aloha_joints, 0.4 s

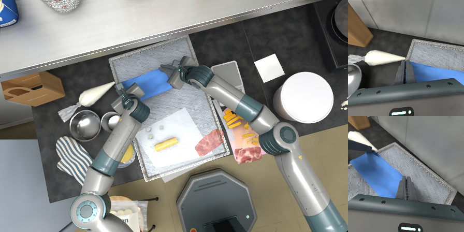R joints 80 -3 -75 40 -107 47 -3, 906 132 52, 52 48 -71, 68 -74 0, 4. L joints 89 35 -98 77 47 -69 -99, 873 342 56, 62 32 -72, 46 -89 0, 4. Torso joints 655. Camera 588 154 965, 10 -2 -99, -25 -97 -1
[1.553, 0.610, -1.719, 1.349, 0.818, -1.207, -1.720, 0.03, 1.388, -0.046, -1.306, 0.690, -1.861, 0.815, -0.049, 0.03, 0.655]

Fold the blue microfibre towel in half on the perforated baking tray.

[1.526, 0.586, -1.721, 1.298, 0.805, -1.187, -1.709, 0.03, 1.348, -0.057, -1.281, 0.635, -1.827, 0.747, -0.161, 0.03, 0.655]
